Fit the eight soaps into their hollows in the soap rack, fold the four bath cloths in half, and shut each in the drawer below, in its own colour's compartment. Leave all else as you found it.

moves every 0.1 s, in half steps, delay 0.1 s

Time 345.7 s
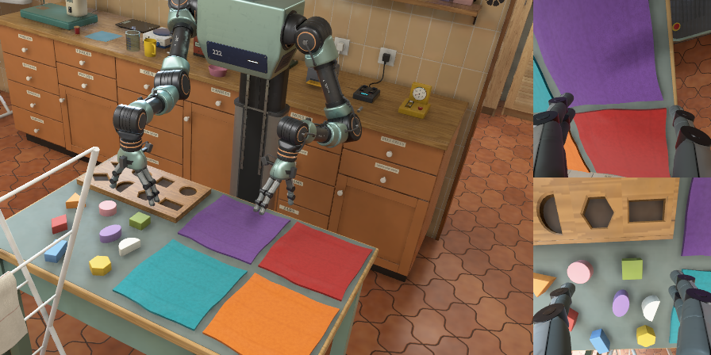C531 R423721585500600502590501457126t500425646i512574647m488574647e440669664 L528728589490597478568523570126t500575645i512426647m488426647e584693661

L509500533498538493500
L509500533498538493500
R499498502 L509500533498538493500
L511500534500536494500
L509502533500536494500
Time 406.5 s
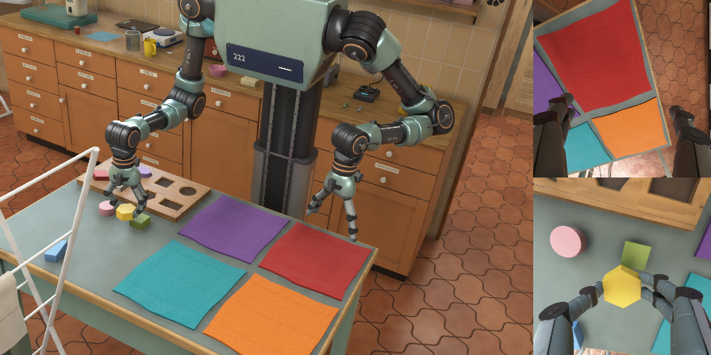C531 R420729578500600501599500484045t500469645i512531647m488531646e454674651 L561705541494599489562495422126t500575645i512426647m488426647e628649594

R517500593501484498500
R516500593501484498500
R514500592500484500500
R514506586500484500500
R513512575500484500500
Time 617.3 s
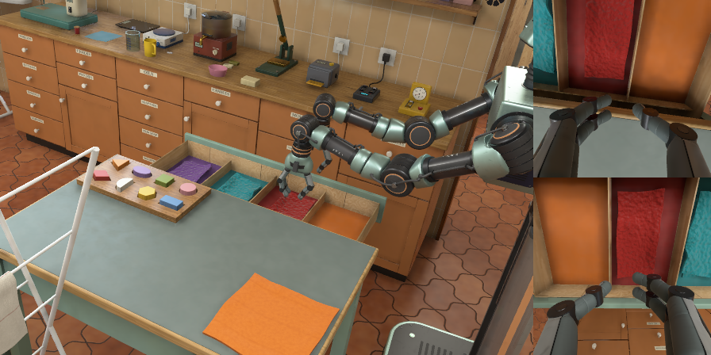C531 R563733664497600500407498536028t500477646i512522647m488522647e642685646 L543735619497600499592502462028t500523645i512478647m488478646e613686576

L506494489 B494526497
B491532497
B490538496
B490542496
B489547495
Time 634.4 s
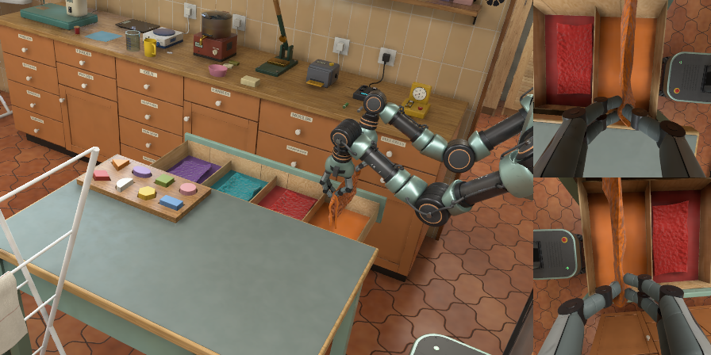C531 R598725654487598485411495544001t500491643i512510645m488509645e675697632 L574727611503598518589505455000t500508643i512492645m488491645e637699560

R523536489493498489500 L522538487495502490500
R523538489494498487500 L521540488494504487500
R523536489494496487500 L523536489496504488500
R523536489496496488500 L523536489496502488500
R520538490499496485500 L523538489490504488500
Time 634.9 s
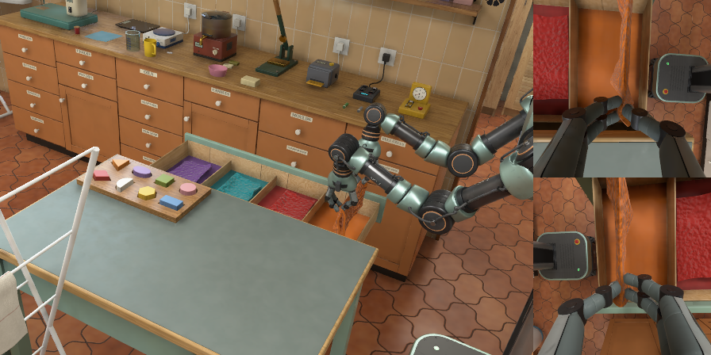C531 R605736651495597476410506543001t500491643i512509645m488509645e678700632 L581738607515598516588494453000t500508643i512492645m488491645e639702557

R516540491501496479500 L520538492483504488500
R513540492504498476500 L515538495481504489500
R513540494506498477500 L512542496480504491500
R500536500511498487500 L500538500485502499500
R486536503515500495500i500486494 L490536505491500507500
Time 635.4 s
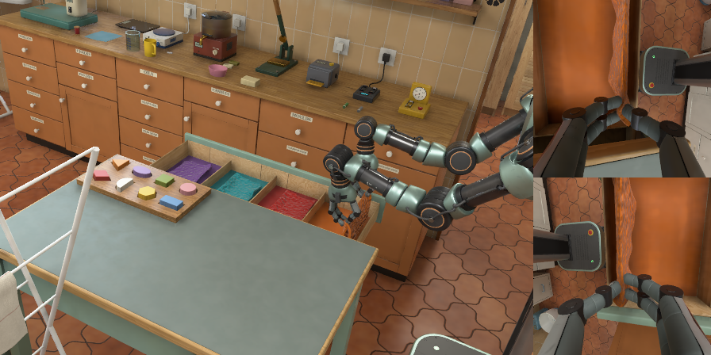C531 R610748649515596478411523540001t500491643i512509645m488509645e675697632 L586750605526596501585477452000t500508643i512492645m488491645e637700559

R481536506515500499500 L484534509492498510500
R482534508515500501500 L481534510494498511500
R479534512511500504500t500517491 L478534513495500513500
R474532512509500510500 L476534513498500516500
R476532515507500515500 L476528513502500518500
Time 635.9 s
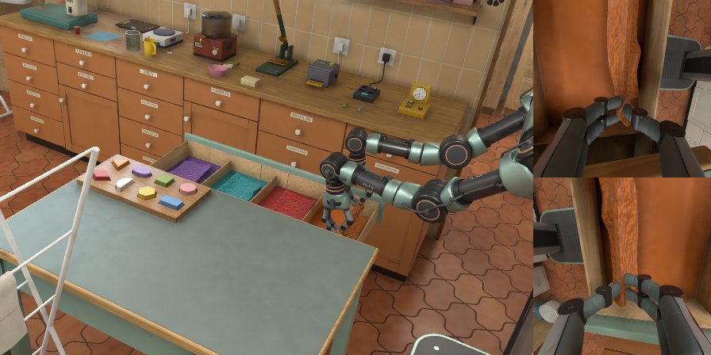C531 R604758651517598490412520543001t500491643i512509645m488509645e670692633 L581760607519598493587481454000t500508643i512492645m488491645e634696562

R476530513508500518500 L477526511506500519500
R476528513508500518500 L474526512508500520500
R474526514508500518500 L472528513508500520500
R471524515510502519500 L469528514508500520500
R472522513510500519500 L470524513506500519500
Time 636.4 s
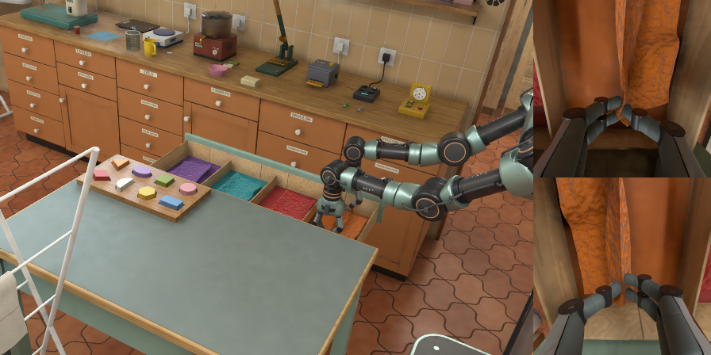C531 R596767655502600498410503543001t500491643i512509645m488509645e669691635 L573769611502600498589498454000t500507642i512492645m488491645e634695563

R474518512508500518500 L473518511507500517500
R479514512507500515500 L477514511508500513500
R485510507505500510500 L485510507507500511500
R490508505504500508500 L490506505504500508500
R497502503 L497504503502500505500
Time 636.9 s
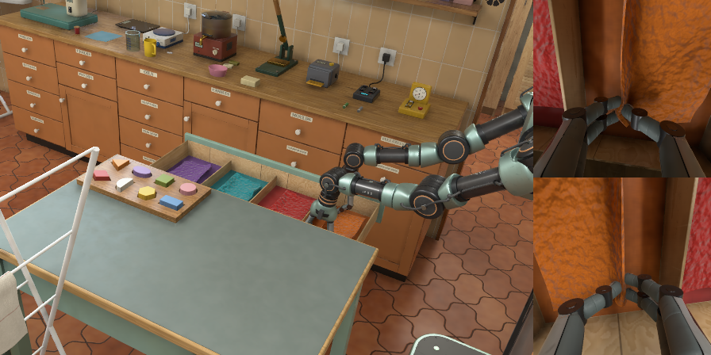C531 R589773658489599505411488543001t500491643i512510645m488509645e668690636 L565774615488599504588512454000t500507642i512492645m488491645e633694563

Ri500485493
hold
L503496499500500500500
hold
hold
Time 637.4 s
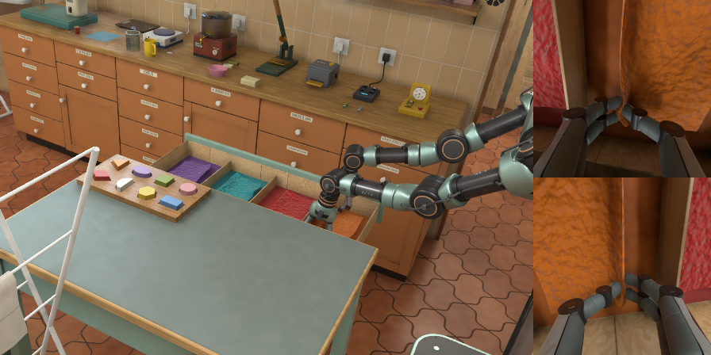C531 R588773659487599505411486543001t500491643i512510645m488509645e668690636 L564775615486599505588515454000t500507642i512492645m488491645e633694563

hold
R495496502502500505500 L495496502503500503500t500485492
R490494505504500508500t500510495i500492496m500491496 L488496504504500508500t500492496i500507497m500508496
R492490504t500496501i500503500m500503500 L490490503t500505501i500495500m500496499
R497484501500500500500t500487502i500511501m500512501 L497484501500500500500t500515503i500487502m500488501
R502474501499500497500t500485503i500512501m500513501 L500474500499500497500t500517503i500486501m500487501
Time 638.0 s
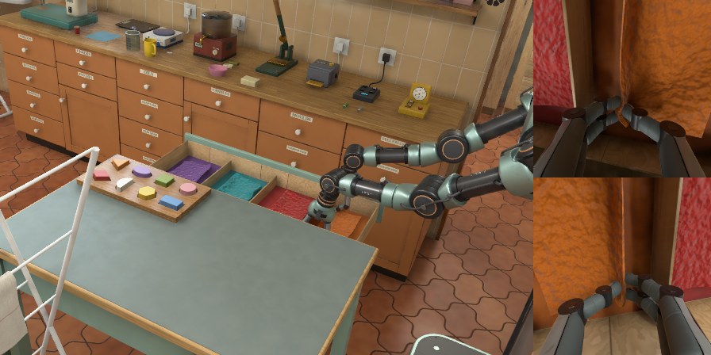C531 R587773660484598507412483543001t500491643i512510645m488509645e668689636 L562774616483598506587518455000t500507642i512492645m488491646e632694563

R504466499499500497500t500486502i500511501m500511501 L503468499497500497500t500514503m500489502
R505460498498500495500t500494501i500505501m500505501 L507460498498500495500t500505501m500495501
R505452498496500492500t500499500m500501500 L507454498498500493500i500499500m500499500
R503440499496500492500 L505446498496500492500
R503436499496500492500 L503438497496500492500
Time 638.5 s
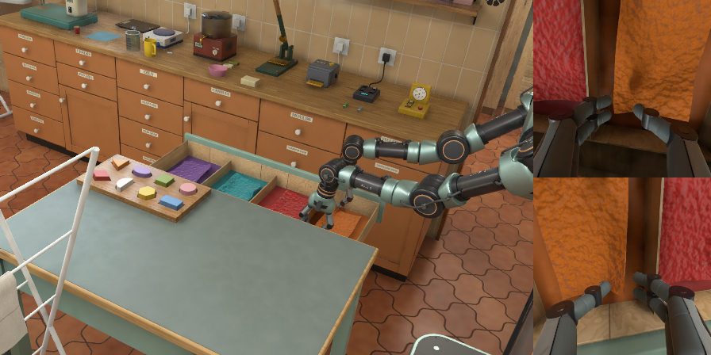C531 R586764660488599505411487544030t500476646i512523647m488522647e668690635 L563765616487599505588513454029t500524646i512478646m488478647e633693564

R503434499496500492500 L503434497496500494500
R504432499496500494500 L503434499496500494500
R507436505 L504436501498500495500
R509438510499502497500 L503436503
R511444510 L504444508499502497500
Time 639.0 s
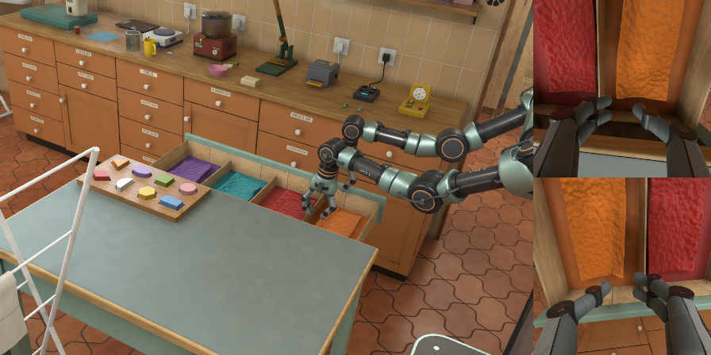C531 R587746660493600502410493544029t500476645i512522647m488522646e667688635 L563748616493600501589507454028t500524646i512478646m488478646e632691566

R509448510501502498500 L502450507
R508460507 L502458505498502499500
R506466506499500497500 L501464503
R507474505 L501472503
R505482504 L502482501501500498500
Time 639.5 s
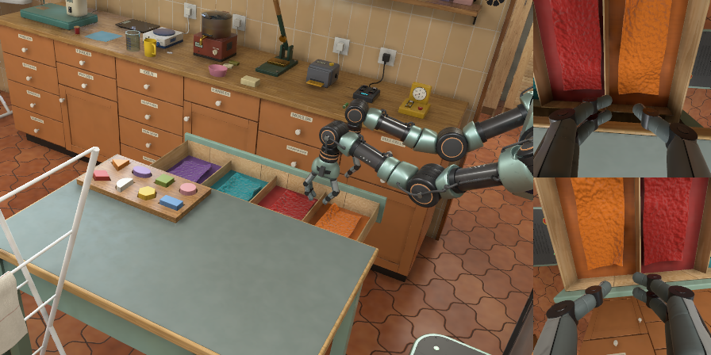C531 R589734663495600501411495545029t500476645i512522647m488522646e666687635 L563736618494600501588506453028t500524646i512478646m488478646e630688568

R504490501500502500500 L503490499
hold
hold
hold
B501498502
B505491509
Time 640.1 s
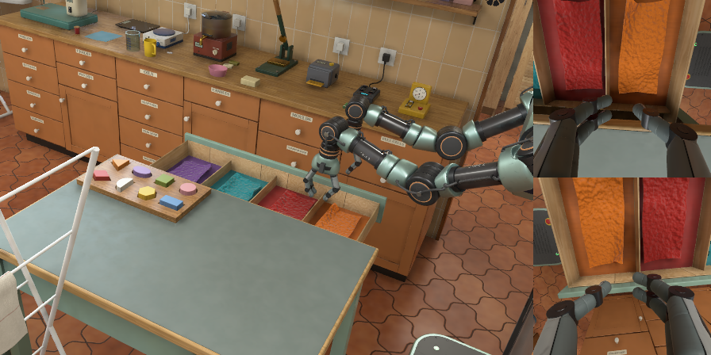C531 R589732663495600501411495546029t500476645i512522647m488522646e666687636 L563734618495600501588505453028t500524646i512478646m488478646e630687569

B510481518
B515472527
B520463536
B525456542
B528451548
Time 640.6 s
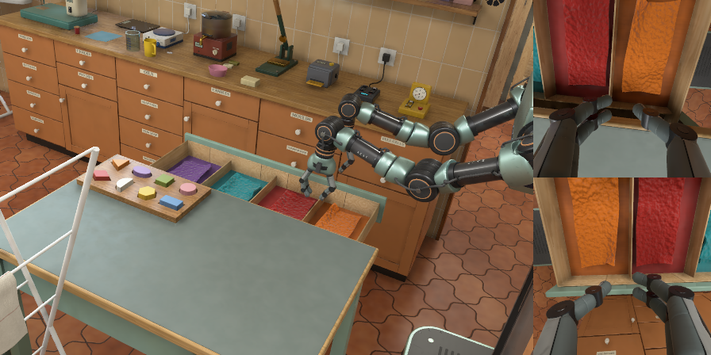C531 R581732666495600501408495538029t500476645i512522647m488522646e660687645 L559734619495600501592505460028t500524646i512478646m488478646e629686575

L502498501 B530447553
B533443557
B533443557
B533444556
B532446554
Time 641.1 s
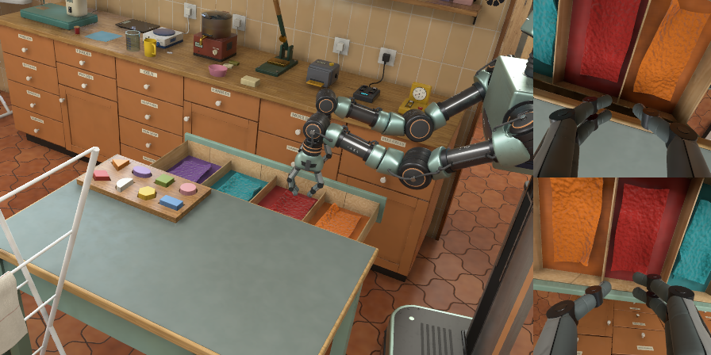C531 R561732670495600500402495519029t500476645i512522647m488522646e643687666 L549733620495600499598505479028t500524646i512478646m488478646e627687591

B530450550
B525456544
B521462538
B517469530
B512478521
